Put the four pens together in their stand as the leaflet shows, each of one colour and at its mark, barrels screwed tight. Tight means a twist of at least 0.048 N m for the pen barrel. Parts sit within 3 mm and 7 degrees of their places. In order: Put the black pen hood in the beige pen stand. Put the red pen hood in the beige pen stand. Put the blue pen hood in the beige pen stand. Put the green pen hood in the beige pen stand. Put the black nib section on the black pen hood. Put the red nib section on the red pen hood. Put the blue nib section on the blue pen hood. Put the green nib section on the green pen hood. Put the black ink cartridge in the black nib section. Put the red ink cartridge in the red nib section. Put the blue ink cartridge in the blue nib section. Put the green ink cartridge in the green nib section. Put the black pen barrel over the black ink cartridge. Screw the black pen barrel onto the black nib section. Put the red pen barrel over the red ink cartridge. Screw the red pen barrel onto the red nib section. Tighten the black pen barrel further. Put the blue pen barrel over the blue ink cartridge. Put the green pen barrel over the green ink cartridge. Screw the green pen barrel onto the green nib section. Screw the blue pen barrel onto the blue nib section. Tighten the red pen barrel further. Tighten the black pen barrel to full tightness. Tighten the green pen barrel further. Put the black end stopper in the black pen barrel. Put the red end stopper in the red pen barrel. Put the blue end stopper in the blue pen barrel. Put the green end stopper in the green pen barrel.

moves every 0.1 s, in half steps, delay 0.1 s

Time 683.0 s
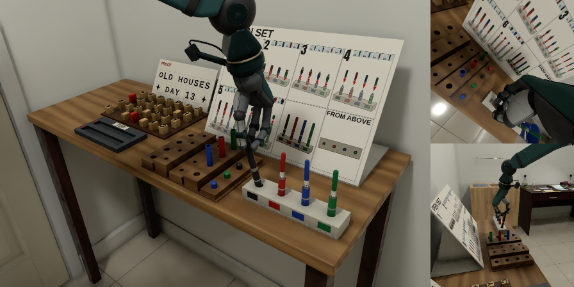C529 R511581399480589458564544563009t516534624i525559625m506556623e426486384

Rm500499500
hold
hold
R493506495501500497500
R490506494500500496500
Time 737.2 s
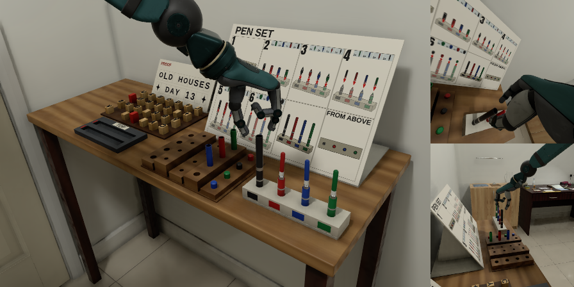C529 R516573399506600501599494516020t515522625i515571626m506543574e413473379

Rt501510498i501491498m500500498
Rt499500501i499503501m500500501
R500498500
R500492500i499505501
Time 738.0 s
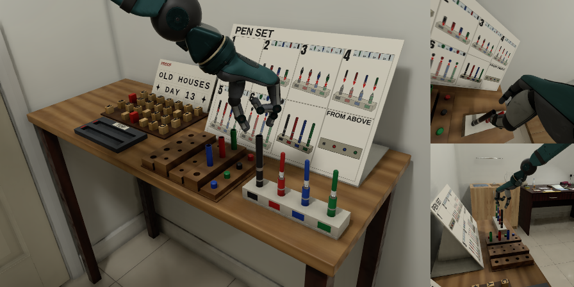C529 R516570400506600501598494516017t515524624i515569625m506543574e412472379

R466500554500488500500
R462498568499486503500
R455502577499484503500
R453512581499484503500
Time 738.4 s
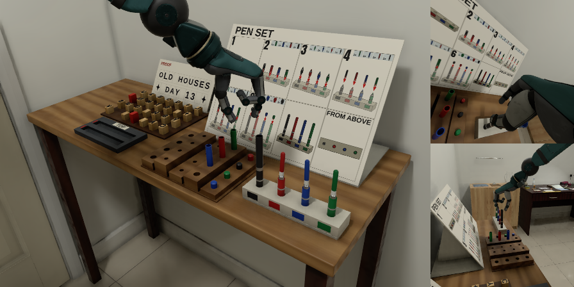C529 R509570411505600501597494524017t515524624i515569625m506543574e408470382

R455524577500486504500
R469538560500488504500
R481552538
R490552520499496503500
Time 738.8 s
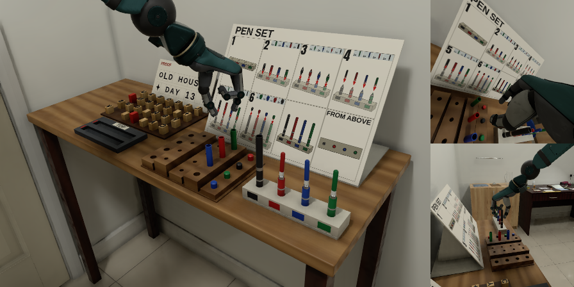C529 R501575425503600501594497534017t515524624i515569625m506543574e407470387

R495542509499498503500
R499530503499500503500
R498522501
R498514501
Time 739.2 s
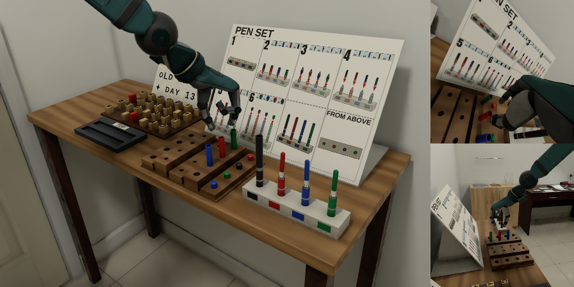C529 R499584428501600500593499536017t515524624i515569625m506543574e411474390

R497510499499500503500
R499510498
R500510500500500500500
R498508501
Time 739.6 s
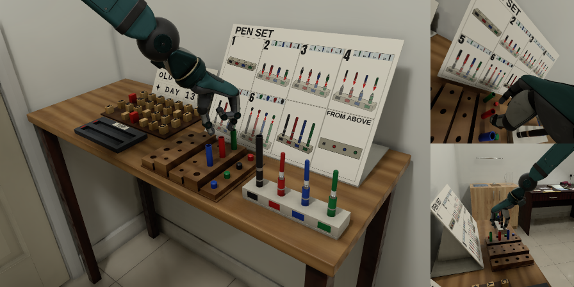C529 R499586428500600500593500536017t515524624i515569625m506543574e412475390

R497508499
hold
hold
hold
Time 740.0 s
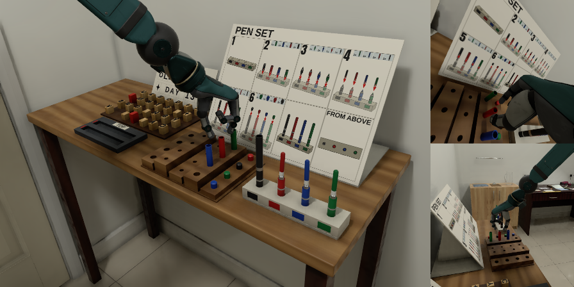C529 R499588428500600500593500536017t515524624i515569625m506543574e413475391

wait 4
R500504500t500503500i500497500
R500508500t501507499i501493499m500500498
R500514500t500503500i500497500m499500500
R500516500t500499500i500501500m500500501
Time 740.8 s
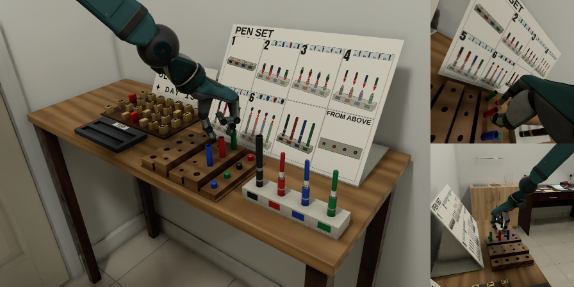C529 R499590428500600500593500536010t516529624i516564625m506543573e414476391

R500518500
R500518500t500499500
R500518500
R502514499
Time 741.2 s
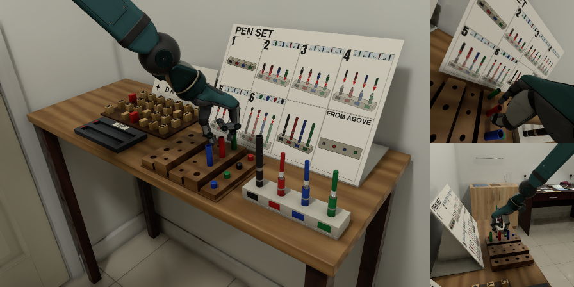C529 R499593428500600500593500536013t515527624i515567625m506543575e416478392

R502512499
R500512500
R500508500
hold
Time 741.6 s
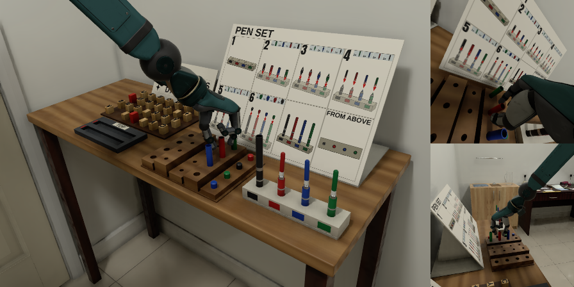C529 R499596428500600500593500536013t515527624i515567625m506543575e417479392

hold
Rt500504500i500496500
R500500500
Rt500504500i500495500
Rt500503500i500495500
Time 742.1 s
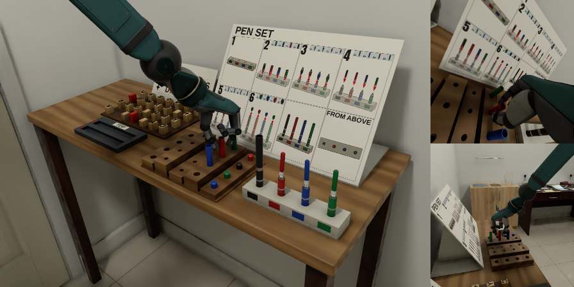C529 R499596428500600500593500536008t515530624i516564625m506543575e417479392

Rt500503500i500495500
Rt500503500i501495500
Rt500503500i501495500
Rt500501500i500498499
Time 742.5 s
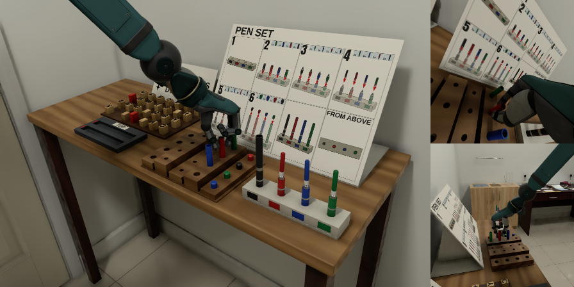C529 R499596428500600500593500536003t516533624i516559626m506543575e417479392

Rt500506498i501494497m500500498
Rt501511497i502490496m500500497
Rt501512496i502488496m500500497
Rt501512496m500500497
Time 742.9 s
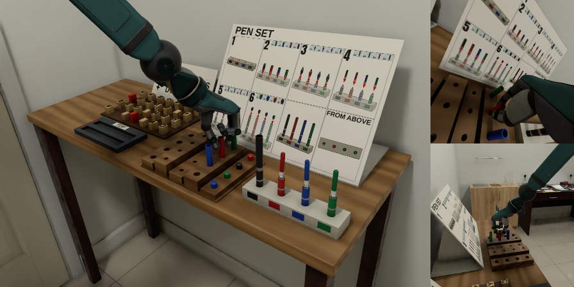C529 R499596428500600500593500536001t516534624i517557625m507544572e417479392

Rm500500497
Rm500500497
Rm500500497
R497500499
